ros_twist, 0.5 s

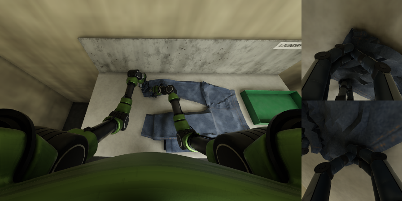R 569 -9 15, 19 38 -91, -39 -82 -42, 0, tips 0 0 142, 12 0 145, -12 1 144. L 650 75 33, 0 -1 -100, 78 -63 1, 0, tips 0 7 146, 12 -5 147, -12 -7 147. Base. Head 0 63. Camera 96 0 826, 45 0 -89, 0 -100 0

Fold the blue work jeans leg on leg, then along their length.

right_twist: {linear: {x: 0.000, y: 0.000, z: 0.000}, angular: {x: 0.00, y: 0.00, z: 0.00}}
right_gripper: {position: 0.000}
right_thumb: {thumb_x: 0.000, thumb_y: 0.000, thumb_z: 0.000}
right_index: {index_x: 0.000, index_y: 0.000, index_z: 0.000}
right_middle: {middle_x: 0.000, middle_y: 0.000, middle_z: 0.000}
left_twist: {linear: {x: -0.001, y: -0.005, z: -0.022}, angular: {x: 0.00, y: 0.00, z: 0.00}}
left_gripper: {position: 0.000}
left_thumb: {thumb_x: 0.000, thumb_y: -0.033, thumb_z: -0.018}
left_index: {index_x: 0.000, index_y: 0.028, index_z: -0.014}
left_middle: {middle_x: 0.000, middle_y: 0.027, middle_z: -0.013}
cmd_vel: {linear: {x: 0.000, y: 0.000}, angular: {z: 0.000}}
head: {pan: 0.00, tilt: 0.00}
